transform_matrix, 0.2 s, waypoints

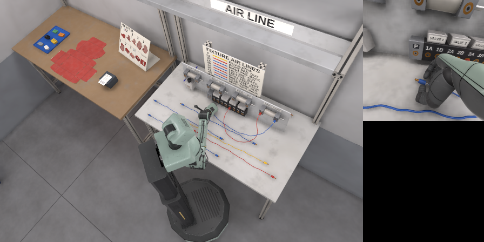R 374 543 1, -13 42 -90, 95 32 1, 12, tips 23 35 128, 23 78 130, 8 53 90, -13 48 79. Base. Camera 40 -617 1925, 4 51 -86, 93 -33 -15
matrix: -0.295 0.946 -0.134 0.374 0.846 0.324 0.423 0.543 0.444 0.011 -0.896 0.001; gripper: 0.012; thumb: 0.023 0.035 0.128; index: 0.023 0.078 0.130; middle: 0.008 0.053 0.090; ring: -0.013 0.048 0.079
base: 0.000 0.000 0.000

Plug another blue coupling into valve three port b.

matrix: -0.294 0.946 -0.134 0.374 0.846 0.323 0.424 0.543 0.444 0.011 -0.896 -0.001; index: 0.023 0.079 0.131
